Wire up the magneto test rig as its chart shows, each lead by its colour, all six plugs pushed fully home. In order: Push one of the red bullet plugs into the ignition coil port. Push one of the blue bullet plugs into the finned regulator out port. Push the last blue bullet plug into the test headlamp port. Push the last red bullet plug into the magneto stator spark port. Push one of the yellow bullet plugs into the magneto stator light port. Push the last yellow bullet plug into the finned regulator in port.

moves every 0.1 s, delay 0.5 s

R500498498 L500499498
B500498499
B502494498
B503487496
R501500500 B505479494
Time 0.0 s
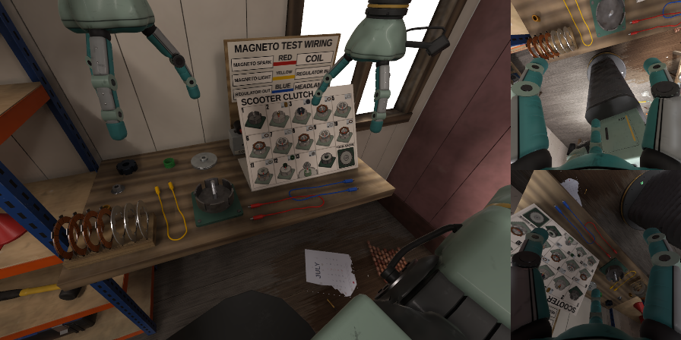C539 R553541360500600500418500443142t500418647i571541647m429541647e602495310 L460527331500600500582500557142t500582647i571459647m429459647e433490269 E466539

B506472492
B508465490
B510459488
B511453486
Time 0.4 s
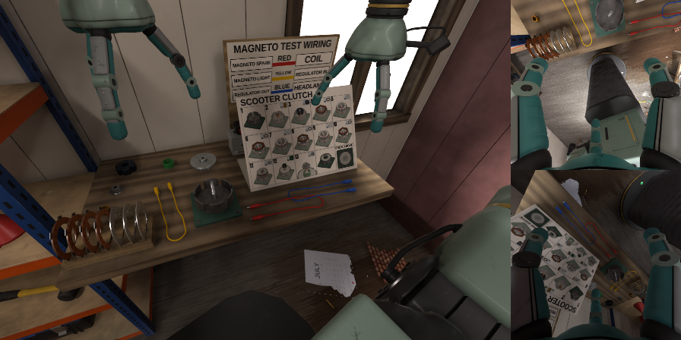C539 R554540360500600500418500443142t500418647i571541647m429541647e603495311 L460527331500600500582500557142t500582647i571459647m429459647e434490270 E466539

B512449485
B512444483
B513440482
B514437481
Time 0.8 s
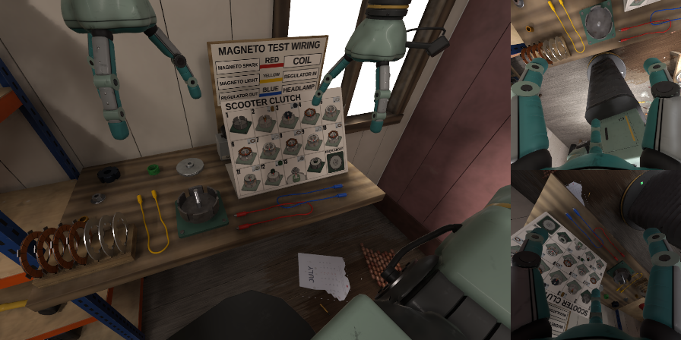C539 R554541360500600500418500443142t500418647i571541647m429541647e602495310 L460527331500600500582500557142t500582647i571459647m429459647e434490270 E466539

B515434481
B515433480
B515432480
B515432480
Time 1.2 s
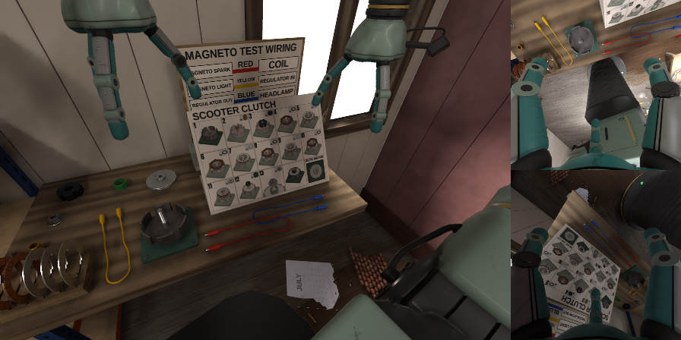C539 R554541360500600500418500443142t500418647i571541647m429541647e602495310 L460527331500600500582500557142t500582647i571459647m429459647e434490269 E466539

B515432480
B514434480
B514437481
B513440482
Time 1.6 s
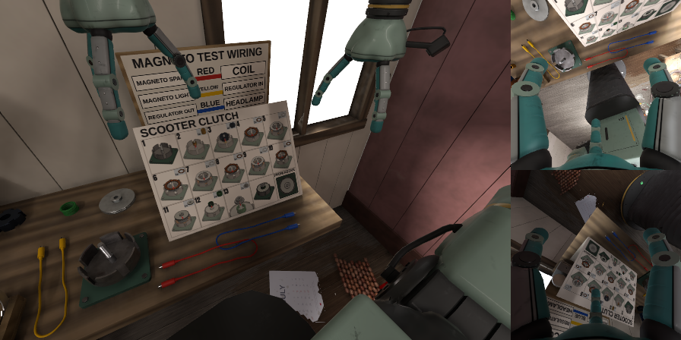C539 R554541360500600500418500443142t500418647i571541647m429541647e599495307 L460527331500600500582500557142t500582647i571459647m429459647e431490266 E466539

B513444484
B512448485
B511454486
B509459487
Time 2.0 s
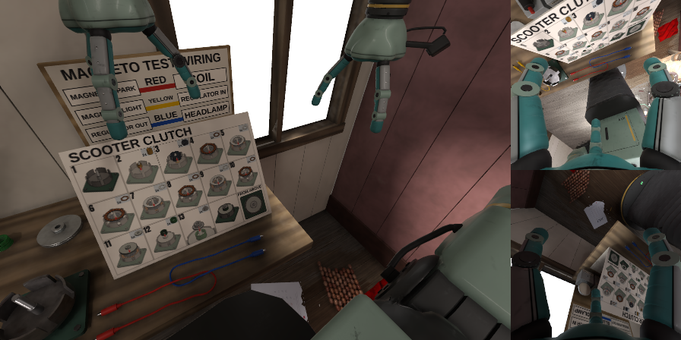C539 R553541359500600500418500443142t500418647i571541647m429541647e601495309 L460527330500600500582500557142t500582647i571459647m429459647e433490268 E466539

B508465490
B509470493
L501503507 B508478496
B506486497
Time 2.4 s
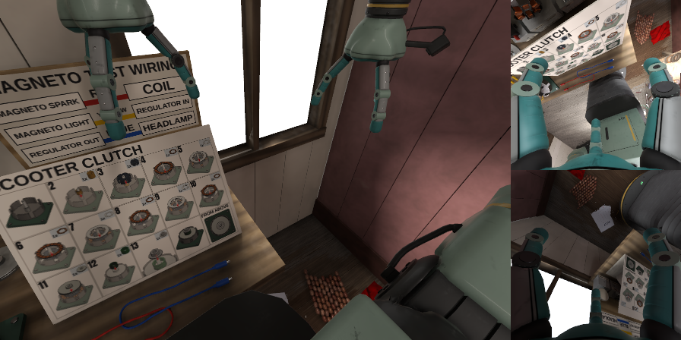C539 R553541359500600499418500443142t500418647i571541647m429541647e599495308 L459528330500600500582500557142t500582647i571459647m429459647e431490266 E466539

hold
hold
hold
hold
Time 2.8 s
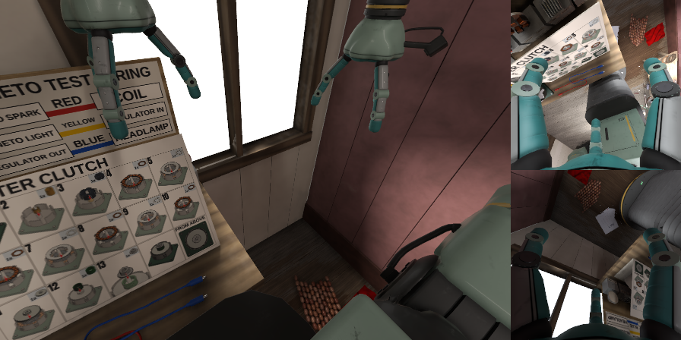C539 R553541361500600500418499443142t500418647i571541647m429541647e600495311 L459527332500600500582500557142t500582647i571459647m429459647e432491271 E466539

hold
hold
hold
hold
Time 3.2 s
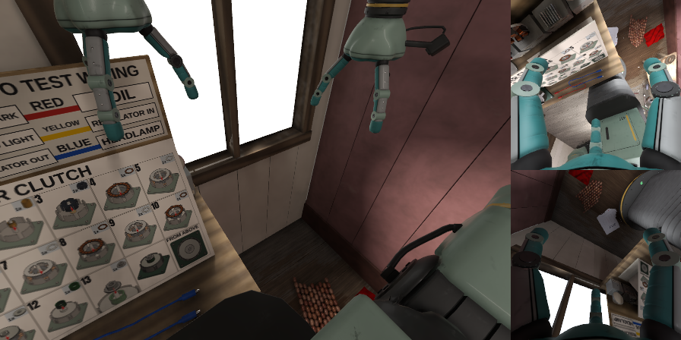C539 R553540358500600500418500443142t500418647i571541647m429541647e602494309 L459527330500600500582500557142t500582647i571459647m429459647e432490268 E466539

hold
hold
hold
hold
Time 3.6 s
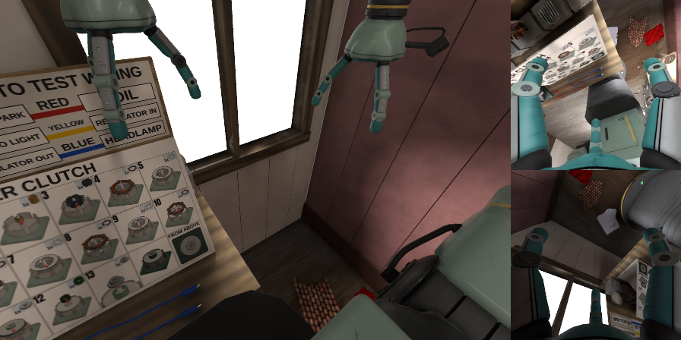C539 R553541360500600499418499443142t500418647i571541647m429541647e601495309 L460528331500600500582500557142t500582647i571459647m429459647e433490269 E466539

hold
hold
E513501
E538502
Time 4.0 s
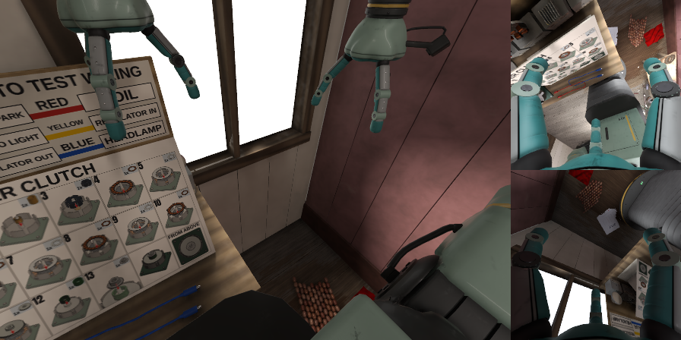C539 R553541359500600500418500443142t500418647i571541647m429541647e602495310 L460527330500600500582500557142t500582647i571459647m429459647e433490269 E466539

E574503
E608504
E634505
E646506
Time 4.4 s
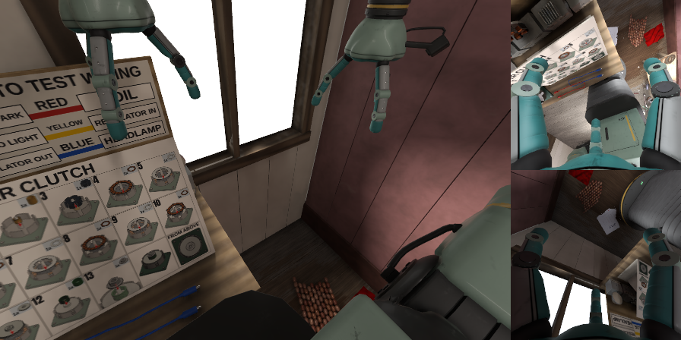C539 R554541359500600500417500444142t500418647i571541647m429541647e602495309 L460527331500600500583500556142t500582647i571459647m429459647e433490269 E466539

L499499498 E643506
E625505
E594504
hold
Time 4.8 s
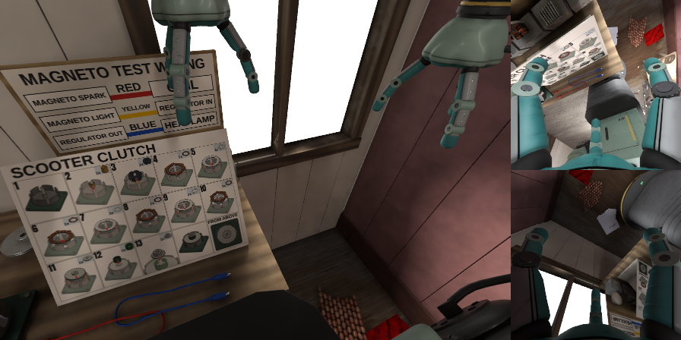C540 R595541334500600500403500476142t500418647i571541647m429541647e622495270 L497527340500600500597500524142t500582647i571459647m429459647e450490291 E486540

hold
hold
hold
hold
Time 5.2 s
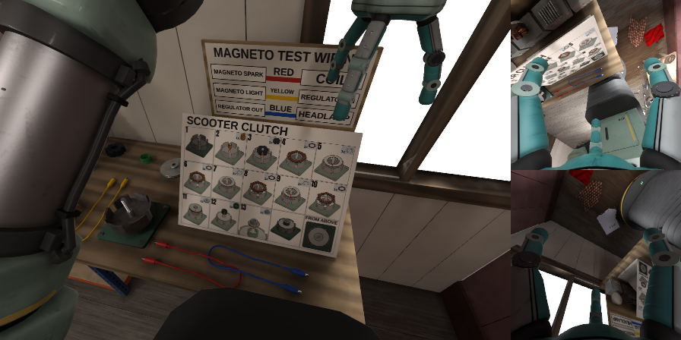C541 R634540273500600500404500529142t500418647i571541647m429541647e625494204 L552527328500600500596500471142t500582647i571459647m429459647e488490310 E517541

R498498499
hold
hold
hold
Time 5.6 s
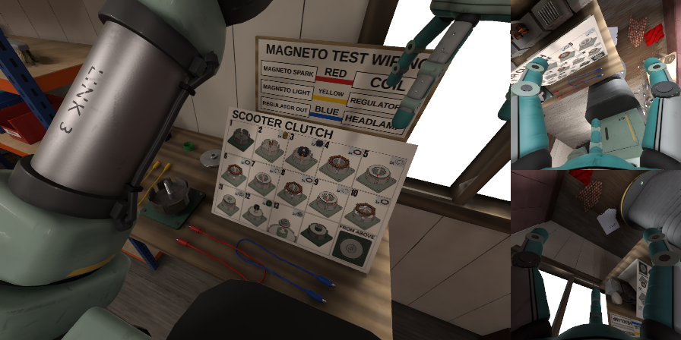C541 R637540260500600500407500538142t500418647i571541647m429541647e621494193 L561527323500600500593500462142t500582647i571459647m429459647e495490311 E523542

R499499498501500500500
R499499497502500500500
R500499495504499501500
R500499494505499501500
R501500492506498501500e502509487
R500501492507498501500e502511485
R500502491508498502500e503513483
R499503492509497502500e505518481
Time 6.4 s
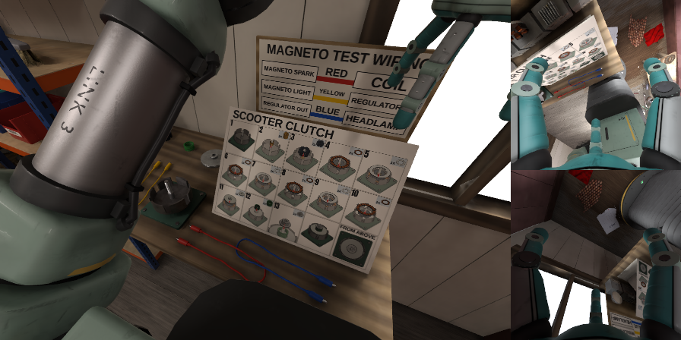C541 R637540260499600501407499538142t500418647i571541647m429541647e622495191 L561527323500600500593500462142t500582647i571459647m429459647e495490311 E523542

R500504492510496503500e506522481
R499504493511495503500e506525480
R498505495512495503500e507528480
R496505497514494503500e508530481
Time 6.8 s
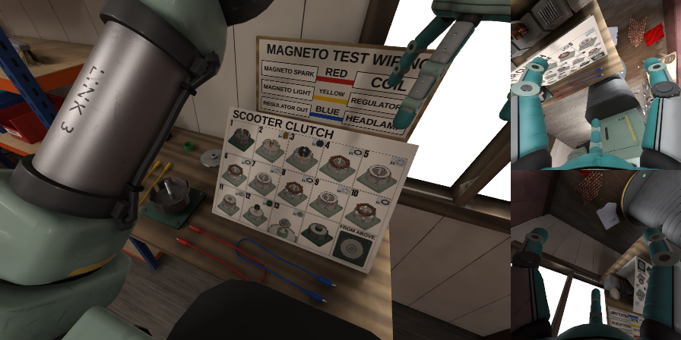C541 R637541258498600509407495535142t500418647i571541647m429541647e622499186 L561527323500600500593500462142t500582647i571459647m429459647e495490311 E523542

R494505500515493503500e509533483
R492506503516492502500e510536485
R490505507516490502500
R488504511516489502500
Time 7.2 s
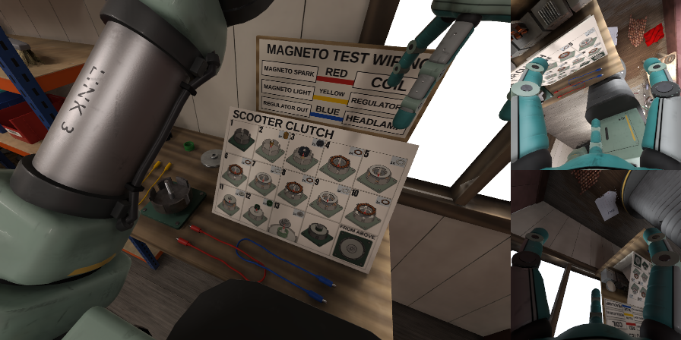C541 R638542256493598521405487530142t500418647i571541647m429541647e624506179 L561527323500600500593500462142t500582647i571459647m429459647e495490311 E523542

R486502514517488502500
R483501517518487501500
R480499520518485501500e515540506
R478498523517484500500e517540513
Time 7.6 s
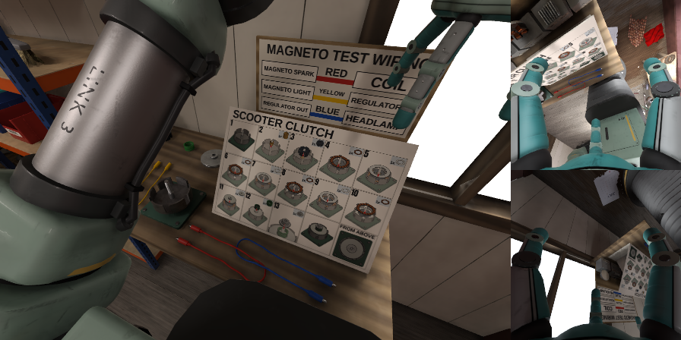C541 R635545258487591538404480517142t500418647i571541647m429541647e627518173 L561527323500600500593500462142t500582647i571459647m429459647e495490312 E523542

R477498524516483500500e518537520
R477500526514482499500e518533525
R479502526511480498500e519529531
R480505527508479497500e518524537
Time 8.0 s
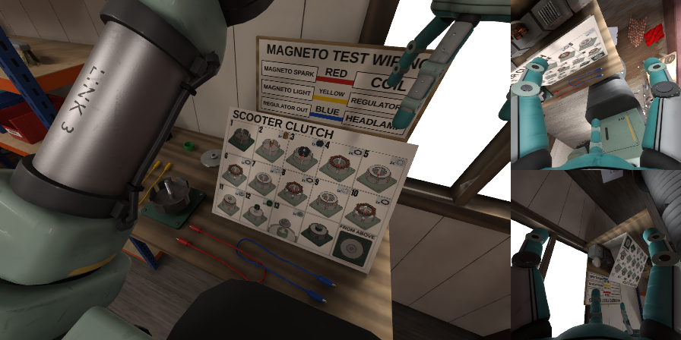C541 R630545264479582553403476498142t500418647i571541647m429541647e631531172 L561527323500600500593500462142t500582647i571459647m429459647e495490312 E523542

R481508527505478496500e518519542
R482510528502477494500e516513546 Le503501499
R483511528499476493500e514508549
R483510528497476491500e512499552
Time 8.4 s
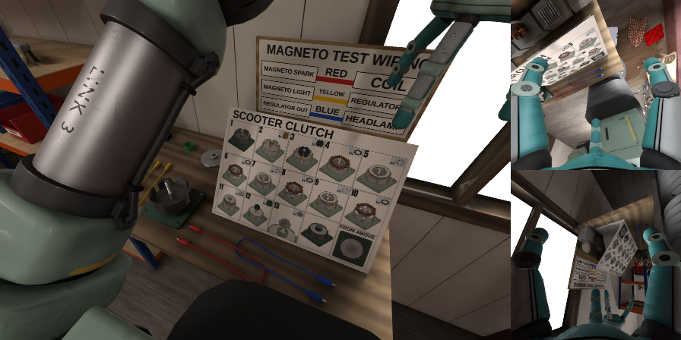C541 R624546271469574559405479478142t500418647i571541647m429541647e637542179 L561527323500600500593500462142t500582647i571459647m429459647e495490312 E523542

R482509528495475489500e510492553
R483506525495477487500e506483549
R483503522494478486500e503478546
R485499519494479485500e500473543
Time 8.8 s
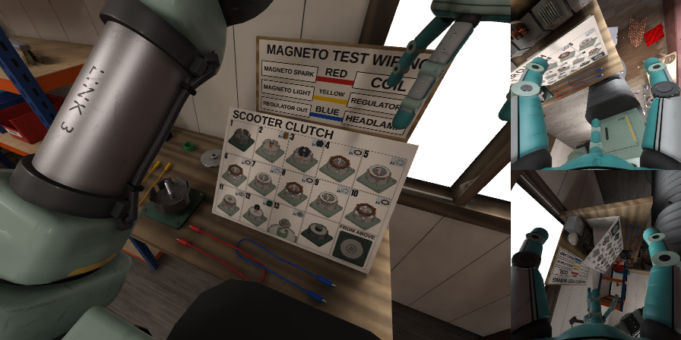C541 R618550281458575552414485451142t500418647i571541647m429541647e642547192 L561527323500600500593500462142t500582647i571459647m429459647e494490312 E523542

R486496517493480485500e498470541
R488494515493482485500e495466537
R490492512493484484500e493465533
R492490509493486484500e491465527
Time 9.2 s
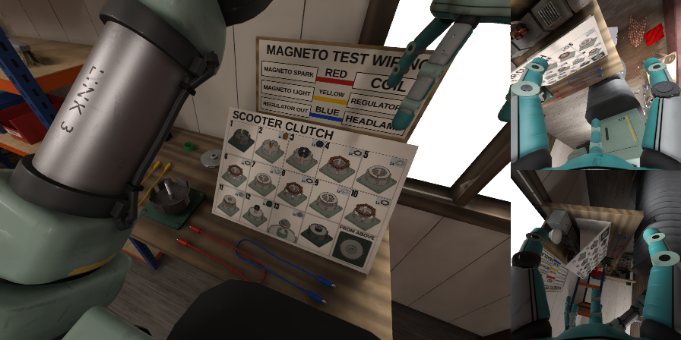C541 R612552289457583535428493430142t500418647i571541647m429541647e644543208 L561526323500600500593500462142t500582647i571459647m429459647e495489311 E523542

R495488506493487484500e489464524
R497487504493489485500e487463520
R498486502493491486500e486464516
R499485500494493487500e486466513
